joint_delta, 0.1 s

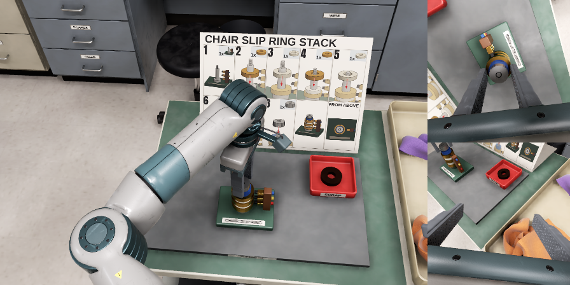R joints 59 23 -43 113 -115 82 25, 637 28 191, 34 66 -67, 75 -62 -23, 128. L joints 86 56 -76 86 -94 100 -66, 645 446 127, 0 0 -100, -100 9 0, 43. Torso joints 689. Camera 72 284 1013, 58 23 -78, 31 -95 -5

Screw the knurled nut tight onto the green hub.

L495496510496497507873500
